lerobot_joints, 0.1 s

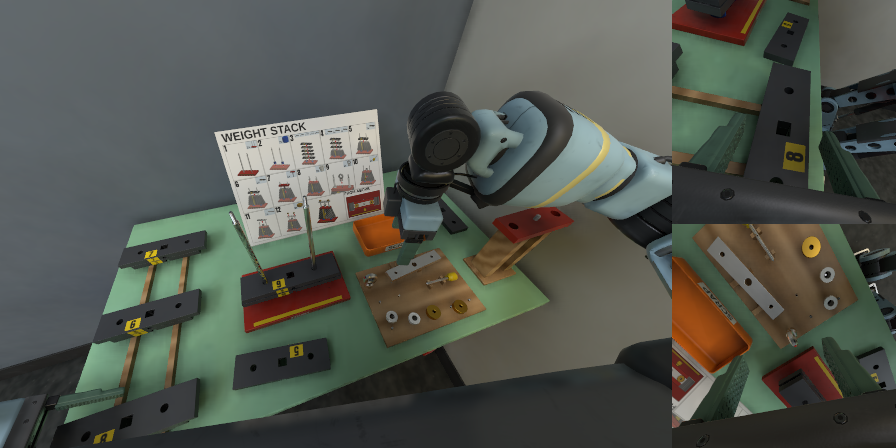R joints 113 41 -76 118 91 -101 -3, 439 -160 184, 0 0 -100, -98 19 0, 74. L joints 86 109 -106 125 -25 44 -123, 238 342 54, 17 -83 -53, -98 -19 0, 74. Torso joints 379. Base. Head -7 49. Camera 202 -9 519, 65 -8 -75, -12 -99 0
{"right_j1.pos": 113.3, "right_j2.pos": 40.6, "right_j3.pos": -75.6, "right_j4.pos": 117.7, "right_j5.pos": 91.0, "right_j6.pos": -101.4, "right_j7.pos": -2.6, "right_grip.pos": 67, "left_j1.pos": 85.5, "left_j2.pos": 108.7, "left_j3.pos": -105.7, "left_j4.pos": 125.0, "left_j5.pos": -25.4, "left_j6.pos": 43.9, "left_j7.pos": -122.9, "left_grip.pos": 67, "t1.pos": 379.3, "forward.pos": 0.0, "left.pos": 0.0, "turn_left.pos": 0.0, "pan.pos": -6.9, "tilt.pos": 48.7}

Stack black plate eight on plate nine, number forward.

{"right_j1.pos": 113.3, "right_j2.pos": 40.6, "right_j3.pos": -75.6, "right_j4.pos": 117.7, "right_j5.pos": 91.0, "right_j6.pos": -101.4, "right_j7.pos": -2.6, "right_grip.pos": 67, "left_j1.pos": 85.4, "left_j2.pos": 106.9, "left_j3.pos": -107.4, "left_j4.pos": 124.3, "left_j5.pos": -24.9, "left_j6.pos": 42.2, "left_j7.pos": -124.6, "left_grip.pos": 67, "t1.pos": 379.3, "forward.pos": -0.1, "left.pos": 0.0, "turn_left.pos": 0.0, "pan.pos": -6.9, "tilt.pos": 48.7}
